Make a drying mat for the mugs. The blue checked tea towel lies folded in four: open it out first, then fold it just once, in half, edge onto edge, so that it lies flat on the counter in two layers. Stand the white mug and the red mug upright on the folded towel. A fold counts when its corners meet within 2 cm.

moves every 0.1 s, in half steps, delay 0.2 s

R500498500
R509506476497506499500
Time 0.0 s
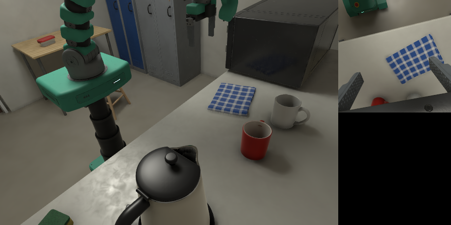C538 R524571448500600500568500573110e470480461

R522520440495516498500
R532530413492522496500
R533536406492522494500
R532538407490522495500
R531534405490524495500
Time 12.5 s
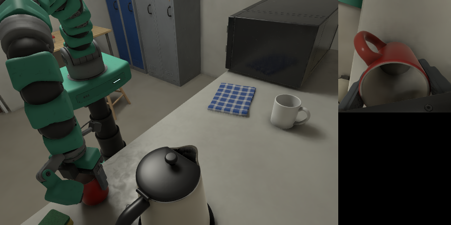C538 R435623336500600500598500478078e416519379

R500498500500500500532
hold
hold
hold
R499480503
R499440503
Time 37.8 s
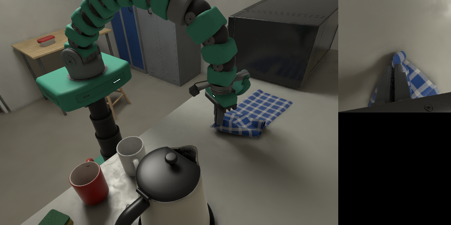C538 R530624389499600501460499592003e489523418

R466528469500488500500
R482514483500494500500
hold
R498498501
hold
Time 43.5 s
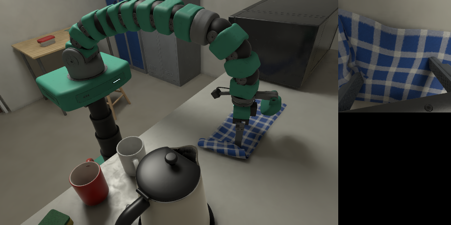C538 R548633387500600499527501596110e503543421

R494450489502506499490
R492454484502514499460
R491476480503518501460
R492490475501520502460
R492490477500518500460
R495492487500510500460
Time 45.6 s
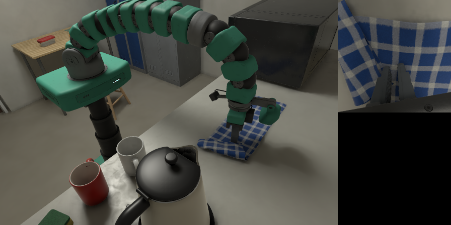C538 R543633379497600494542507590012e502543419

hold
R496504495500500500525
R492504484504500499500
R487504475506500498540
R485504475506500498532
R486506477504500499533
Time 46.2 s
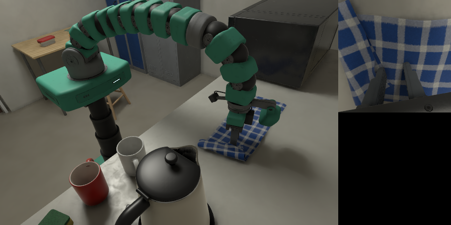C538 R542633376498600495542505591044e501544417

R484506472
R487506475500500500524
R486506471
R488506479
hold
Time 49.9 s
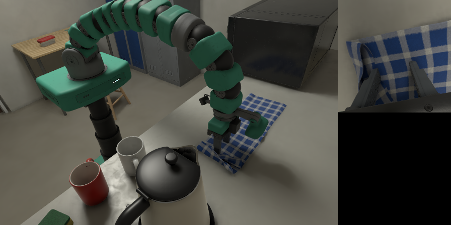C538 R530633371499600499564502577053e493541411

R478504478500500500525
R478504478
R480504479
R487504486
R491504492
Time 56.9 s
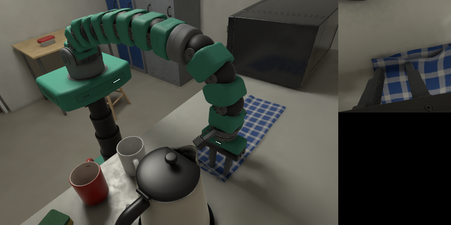C538 R524633349493599491426501568036e489544395

hold
hold
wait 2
R499502503499500498500
R498502501499500496500
hold
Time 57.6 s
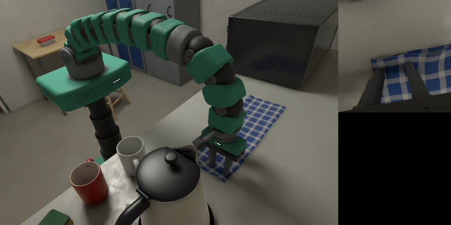C538 R524633349494599491426501568036e489545395

hold
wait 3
R499502503501500502500
hold
R498502501500500500490
R498502501500500500490
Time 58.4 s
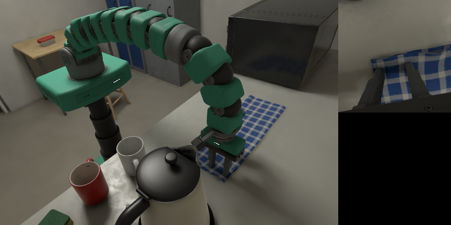C538 R524633349495599491427502568036e488544395

R499502503500500500490
R499502503500500500490
R499502503500498500490
R500502500501498502490
R500502500501500502492
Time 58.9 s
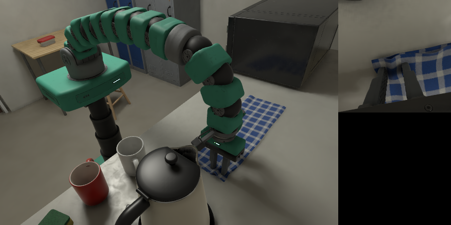C538 R524633349495599491427502568026e488544395

R499502503500500500492
hold
R499502503500500500495
hold
hold
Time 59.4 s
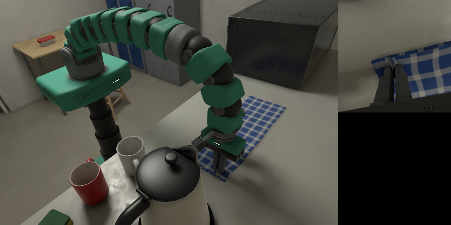C538 R524633349495599491426502567005e488544395

hold
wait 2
R491462510496500495500
R481428517492500490500
R473412526492500488500
R471428527492500488500
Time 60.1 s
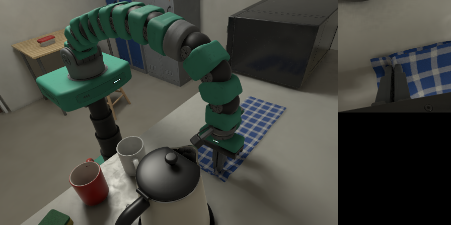C538 R523629350497599489426506567002e487540396

R467438533491500486500
R459446540492498484500
R454454545492498484500
R449466549490500484500
R444476553490500484500
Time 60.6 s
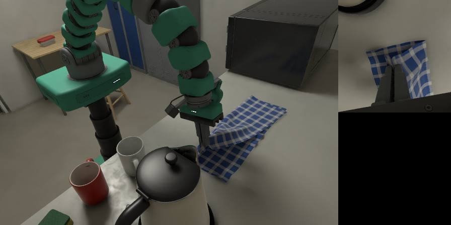C538 R514613359511597480428522565002e473514405

R441490556490500484500
R437502557490498484500
R438516559490498482500
R440534559489498480500
R446548552489498480500
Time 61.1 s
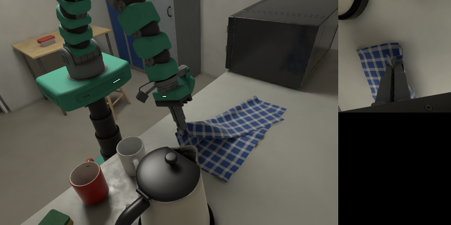C538 R499610373526592470432540562002e457501417

R453562541490498482500
R468564530490500484500
R479558520494500489500
R487544511
R495520504
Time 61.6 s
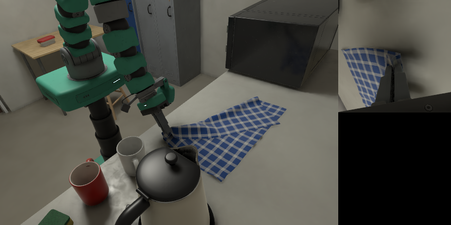C538 R487625384540583461439556556002e453510423

hold
R500496500
hold
hold
R500496500499500498500
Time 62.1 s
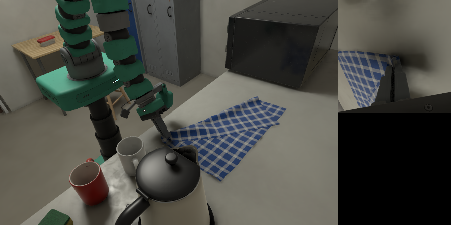C538 R486630385541582461440557556002e455516422

R500496500499500498530
hold
hold
hold
R499496503
R491474511
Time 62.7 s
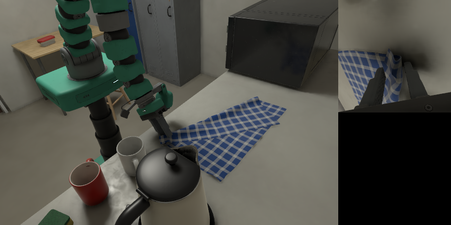C538 R486630385542582461440557556032e455516422

R483444525
R509430533509506501500
R549438532520514502500
R582452525523516500500
R592468521523516500500
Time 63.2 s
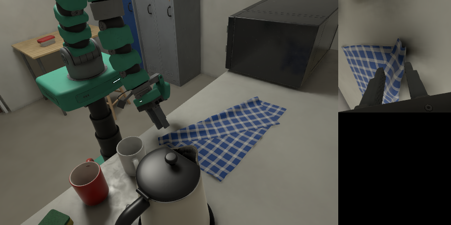C538 R486620390541583462441556558032e450507427

R597484518522516501500
R601496516520516502500
R602500514519514500500
R602504514521514499500
R602504514521514499500
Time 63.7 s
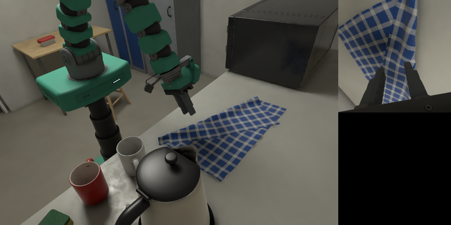C538 R510613395535590474451542577032e462502431

R602504514518514498500
R601502512518514498500
R602502514518514498500
R604504513518514498500
R603508511518514498500
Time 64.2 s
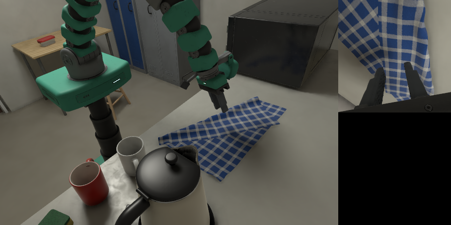C538 R535614398532594485461528588032e480509429

R600514508518512496500
R596524508518512496504
R587530506514512497500
R577532503511510496500
R566530503509508497500
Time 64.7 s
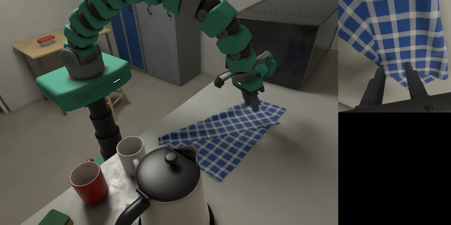C538 R562618401529596498472511595032e498525426

R538520500505504496500
R513508500
hold
hold
hold
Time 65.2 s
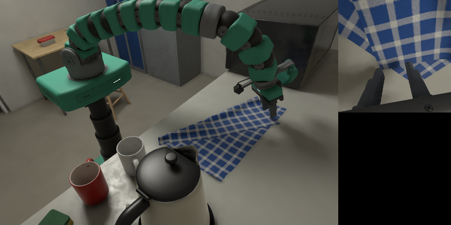C538 R578625402530595504479502598036e507541424

hold
R496522501502502499500
R496546501503502501500
R496542501
R498520501
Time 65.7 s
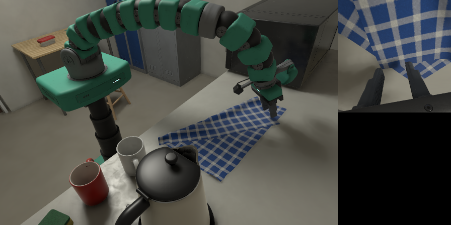C538 R579625402531595504479503598036e507541423

hold
R500500500
hold
hold
hold
R498500501
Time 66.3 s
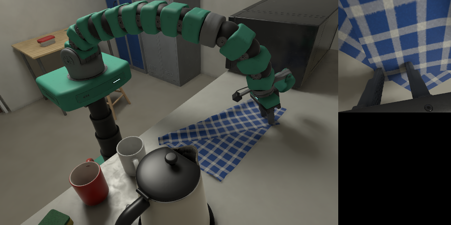C538 R578633402530595505480502598036e508546423

R498502501
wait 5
R500502500500500500490
R500502500500500500490
R498502501500500500490
R498502501500500500490
R498504501500500500490
R498502501500500500490
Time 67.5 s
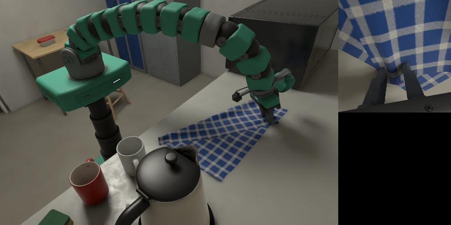C538 R578633402531595505480502598027e508545423

R499502503501500502492
R499502503501500502492
R501502502500500500495
hold
hold
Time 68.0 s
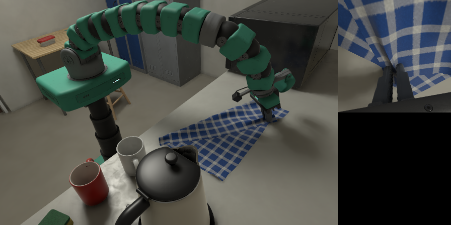C538 R578632402530595505480502598004e508545423

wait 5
R500502500500500500510
R500502500500500500508
hold
hold
R499502503
hold
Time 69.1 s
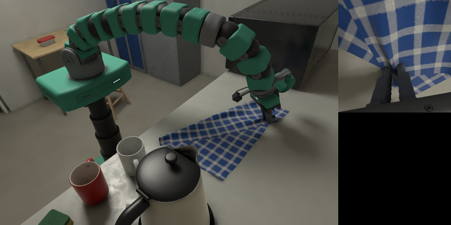C538 R578633401531595505480502598012e508546423

R499502503502500499509
hold
hold
hold
R500502500500500500509
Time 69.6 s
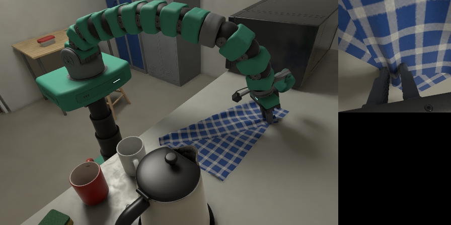C538 R578633402531595505480501598019e508545423

hold
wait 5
R498504501
hold
R500502500
hold
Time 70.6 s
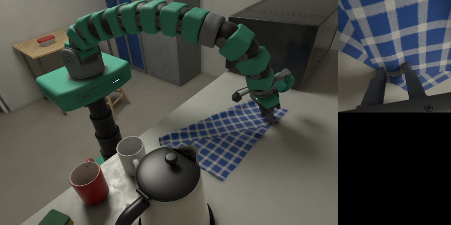C538 R578633402531595505480501598030e507545423

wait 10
R498504501
hold
R500502500
hold
hold
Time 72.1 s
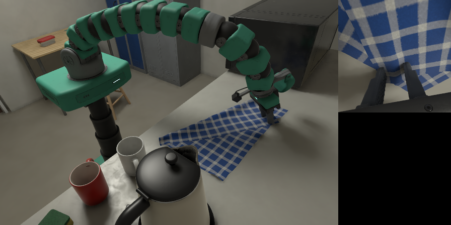C538 R578633402531595505480502598030e507545423

hold
hold
R498504501
hold
R500502500
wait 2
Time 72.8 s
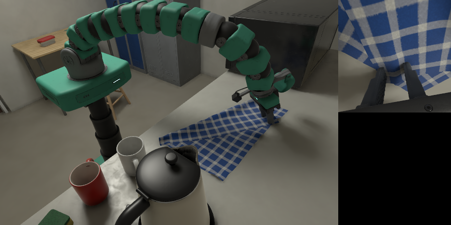C538 R578633402531595505480502598030e507545423

hold
R498504501
hold
R500502500
hold
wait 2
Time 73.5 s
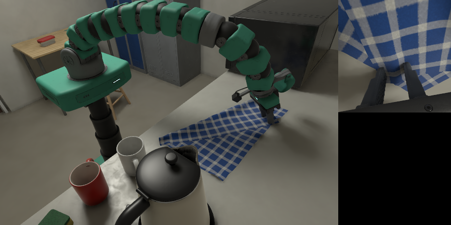C538 R578633402531595505480501598030e508545423

R498504501
hold
R498502501
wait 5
R500504500
hold
R498502501501500502508
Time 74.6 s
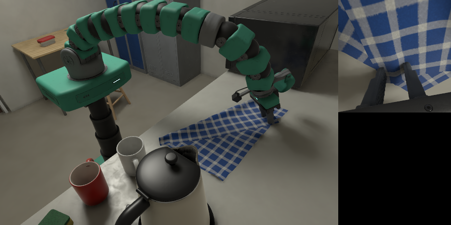C538 R578633402531595505480501598030e507545423

hold
hold
hold
hold
hold
